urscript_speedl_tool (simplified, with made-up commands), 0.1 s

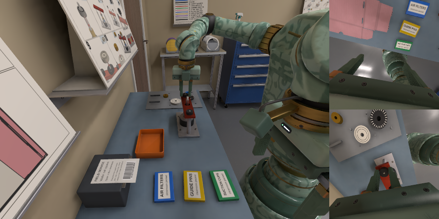R 80 313 634, 0 100 0, 99 0 -15, 25. L 183 247 167, 0 100 0, -1 0 100, 110. Base. Camera 434, -2 53 85, 100 4 0

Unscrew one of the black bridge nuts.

right: speedl(in_tool([-0.003, 0.002, -0.003, 0.08, 0.04, -2.28]), a=5)
right: rq_move(211)
left: speedl(in_tool([0.000, 0.000, 0.000, 0.00, 0.00, 0.00]), a=5)
left: rq_move(0)
set_base([0.000, 0.000, 0.00])
